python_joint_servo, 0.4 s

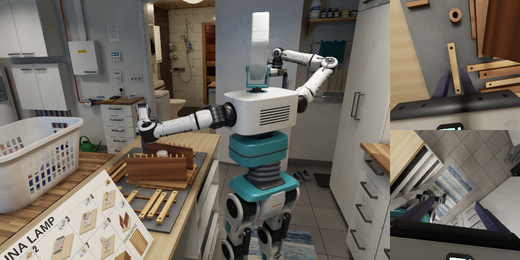R joints -7 122 33 104 -53 102 -150, 350 -368 319, 0 0 -100, 0 -100 0, 128. L joints 58 64 -50 81 -105 99 62, 478 476 50, 0 0 -100, -78 63 0, 32. Torso joints 409. Base. Camera -895 761 647, 86 -38 -33, -42 -91 -3
right.servo_j([-0.129, 2.129, 0.571, 1.814, -0.917, 1.783, -2.626])
right.gripper.move(0.128)
left.servo_j([1.020, 1.124, -0.868, 1.422, -1.831, 1.728, 1.089])
left.gripper.move(0.032)
torso.move(0.409)
base.move(0.000, 0.000, 0.000)

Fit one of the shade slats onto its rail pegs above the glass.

left.servo_j([1.005, 1.124, -0.871, 1.421, -1.833, 1.709, 1.088])
